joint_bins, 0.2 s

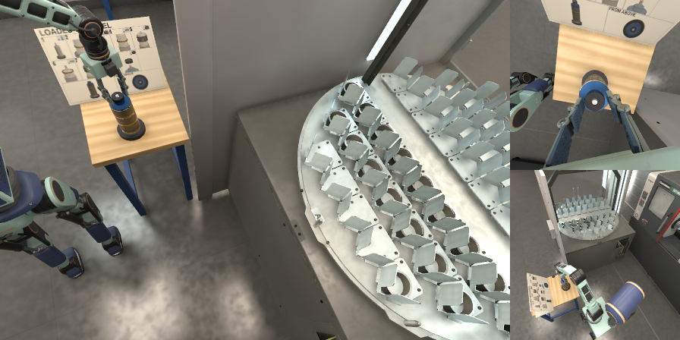R joints 83 31 6 101 -3 48 85, 136 -488 220, 1 0 -100, 33 -94 1, 50. Torso joints 439. Base. Camera -672 -470 1032, 34 -34 -88, -50 -85 14

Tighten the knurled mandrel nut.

142 131 145 126 118 131 55 93 128 128 128 128
